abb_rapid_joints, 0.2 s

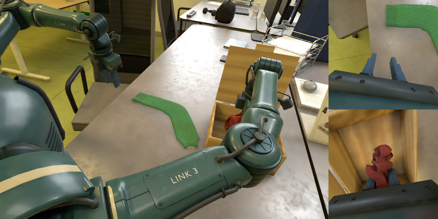R joints 91 23 -83 45 -95 95 -96, 629 -243 102, 1 0 -100, -88 -47 -1, 22. L joints 111 52 -99 120 -86 87 -103, 420 195 147, 20 3 -98, 15 -99 1, 36. Torso joints 228. Base. Camera 84 -372 532, 59 52 -62, 70 -71 7
T_ROB_R: MoveAbsJ [91.0,23.5,-83.0,45.1,-94.6,95.4,-96.4], vmax, fine, tool0;
T_ROB_R: g_MoveTo 22.5;
T_ROB_L: MoveAbsJ [110.8,51.5,-98.7,119.9,-86.2,87.3,-103.5], vmax, fine, tool0;
T_ROB_L: g_MoveTo 36.2;
Set_torso [227.9];
Set_base [0.0,0.0,0.0];

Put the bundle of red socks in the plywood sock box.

T_ROB_R: MoveAbsJ [87.1,23.6,-83.7,45.3,-95.7,90.9,-96.0], vmax, fine, tool0;
T_ROB_R: g_MoveTo 13.5;
Set_base [-0.1,-0.1,0.0];
